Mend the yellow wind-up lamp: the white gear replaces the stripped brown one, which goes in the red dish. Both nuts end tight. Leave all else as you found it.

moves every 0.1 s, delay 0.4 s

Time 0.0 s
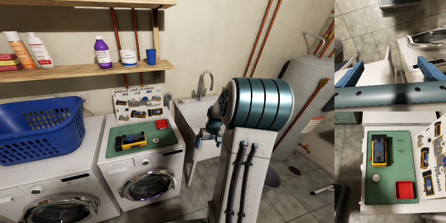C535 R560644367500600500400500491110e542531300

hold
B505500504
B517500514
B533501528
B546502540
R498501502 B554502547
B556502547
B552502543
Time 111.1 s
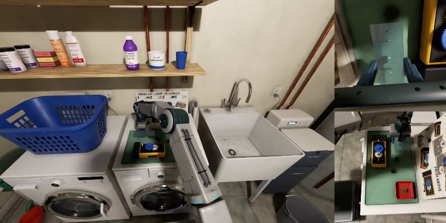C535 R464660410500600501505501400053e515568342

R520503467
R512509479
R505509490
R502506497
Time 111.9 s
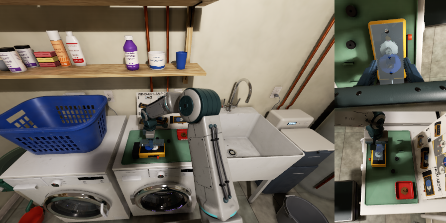C535 R479655384500600500504500400053e526548327

R500501501
R500503502
R500505502
R500505501
R500505500
R500505499
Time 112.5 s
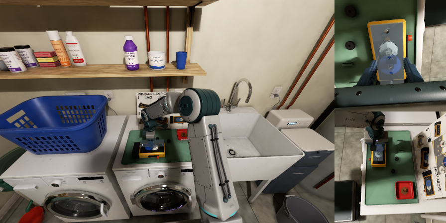C535 R479656384500600500504500400053e526548327

R500506500
R500506500
R500505500
R500504500
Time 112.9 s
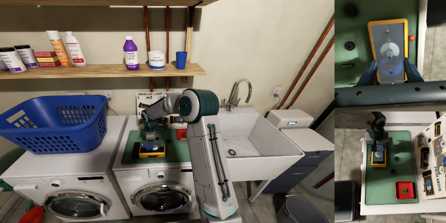C535 R479658384500600500504500400053e525549328

hold
R500501500
hold
hold
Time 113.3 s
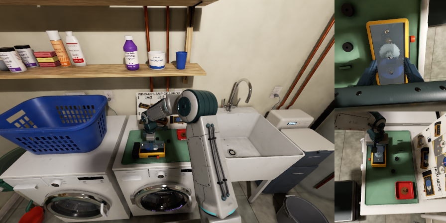C535 R479660384500600500504500400053e525550329

R500501500500500500515
hold
R500500500
hold
R500497499
R500493500
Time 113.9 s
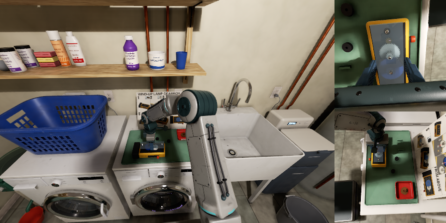C535 R479661384500600500504500400067e525550329

R501488503500497500500
R503484512500490500500
R505484523500482500500
R507489537500474500500
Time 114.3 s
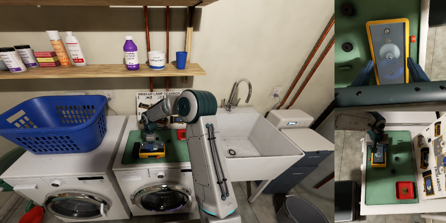C535 R479660384500600500504500400068e525550329

R509498546500470500500
R509511548500468500500
R508522541500469500500
R506531529500472500500
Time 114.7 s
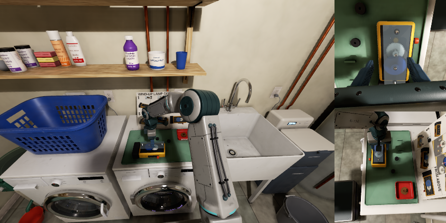C535 R480655389500600500518500402068e527551330

R504533518501476500500
R501527508501482500500
R500517503501488500500
hold
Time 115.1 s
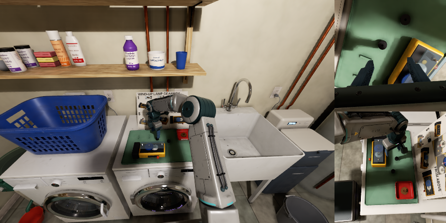C535 R483658408500600499559499419068e530564342

R500502500
hold
hold
R500509500500500500470
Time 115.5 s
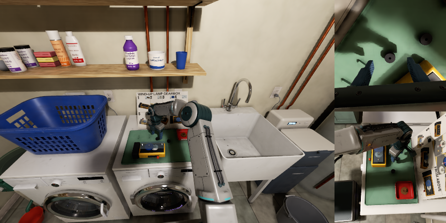C535 R484669412500600500578500438068e531573348

R500517500
R500519500
R500513500
R500507499
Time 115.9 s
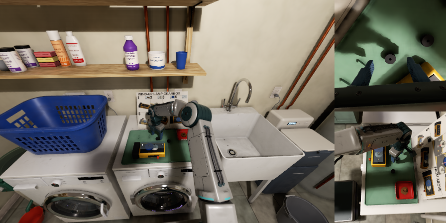C535 R484670413500600500579500439068e531573348

hold
hold
hold
R500499500500500500462
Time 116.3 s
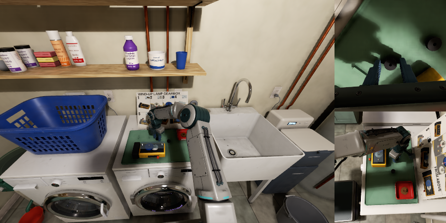C535 R484677413500600500579500439038e530576349

hold
hold
hold
R500498500500497500500
R500493500500491500500
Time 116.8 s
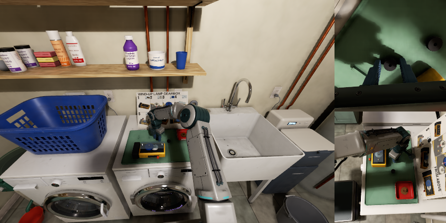C535 R484677412500600500579500439029e530577349

R499483497500484500500
R495472492500479500500
R489465484500476500500
R483463475500475500500
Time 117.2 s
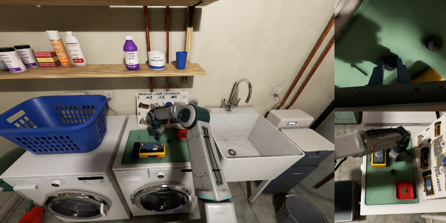C535 R484676412500600500583500443024e531576349

R477466467499475500500
R473471463499475500500
R471477462499476500500
R472483462500478500500
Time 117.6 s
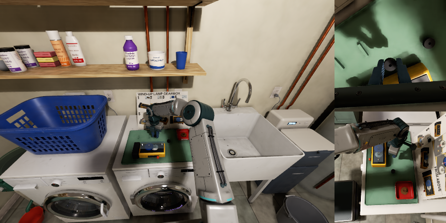C535 R481665408500600501595500469024e532571346

R476491466500482500500e496491492
R482501475500487500500
R490507486499492500500
R496507495
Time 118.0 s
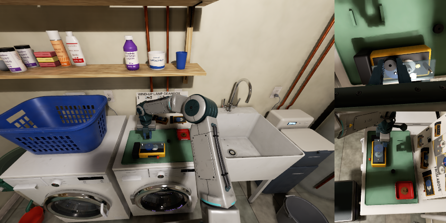C535 R470653393500600500600500504024e532561340

R499504499
hold
hold
hold
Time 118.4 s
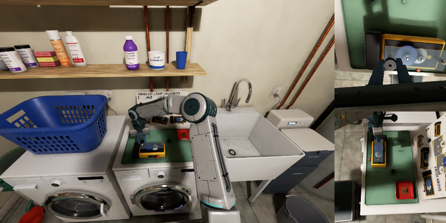C535 R463654383500600500598500521024e530559338

R501501500
R501502501
R500503501
R500504501
R500505500
R500505500
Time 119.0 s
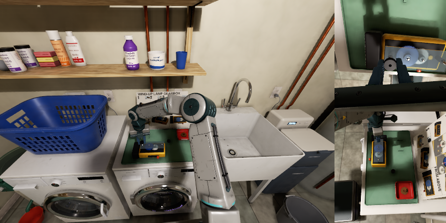C535 R463654383500600500598500521024e530559338

R500505500
R500505500
hold
R500502500
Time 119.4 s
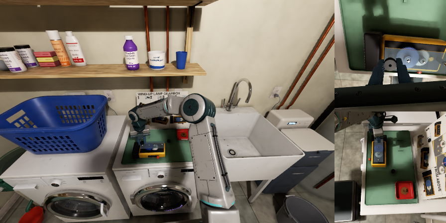C535 R463656384500600500598500521024e529560339

hold
hold
R500500500
hold
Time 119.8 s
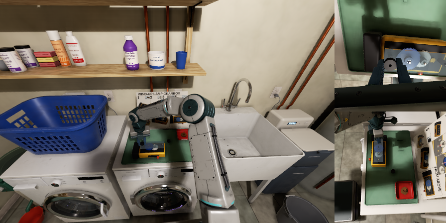C535 R463657384500600500598500521024e529560339

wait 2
R500501500500525500500
R500502500500550500500
R500502500500561500500
R500502500500562500500
R500502500500562500500
R500502499500562500500
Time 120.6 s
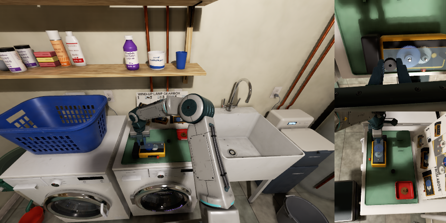C535 R463657384500600500600500498024e528560339

R500502499500563500500
R500502499500563500500
R500502499500562500500
R500502499500562500500
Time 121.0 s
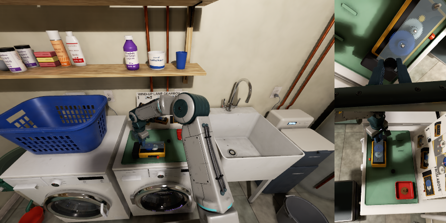C535 R463657384500600500561500421024e522555334

R500502499500562499500
R500502499500562500500
R500502499500562500500
R500502499499562500500
